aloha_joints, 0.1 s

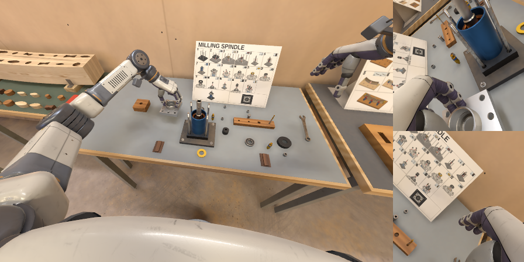R joints 67 57 -31 101 68 -96 19, 570 -346 293, 0 0 -100, 99 17 0, 96, tips 15 -12 123, 21 106 124, 4 106 125, -13 107 122, -28 104 102. L joints 66 36 -56 67 97 -82 -62, 629 202 89, 0 0 -100, -8 100 0, 42, tips 16 -16 125, 25 -73 125, 7 -73 126, -10 -43 56, -22 -42 51. Torso joints 606. Camera 125 10 550, 61 8 -79, 13 -99 0
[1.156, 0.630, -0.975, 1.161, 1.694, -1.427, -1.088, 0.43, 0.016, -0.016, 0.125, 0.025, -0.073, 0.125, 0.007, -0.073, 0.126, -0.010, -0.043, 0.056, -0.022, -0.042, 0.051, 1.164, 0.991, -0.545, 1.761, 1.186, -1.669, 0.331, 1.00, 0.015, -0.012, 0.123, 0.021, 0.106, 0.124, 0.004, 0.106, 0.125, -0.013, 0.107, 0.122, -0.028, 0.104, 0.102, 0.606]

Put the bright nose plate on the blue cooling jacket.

[1.159, 0.638, -0.972, 1.181, 1.689, -1.418, -1.050, 0.28, 0.019, -0.053, 0.113, 0.022, -0.056, 0.121, 0.006, -0.055, 0.119, -0.010, -0.043, 0.056, -0.021, -0.042, 0.051, 1.162, 0.992, -0.544, 1.763, 1.187, -1.669, 0.332, 1.00, 0.015, -0.012, 0.123, 0.021, 0.106, 0.124, 0.004, 0.106, 0.125, -0.013, 0.107, 0.122, -0.028, 0.104, 0.102, 0.606]
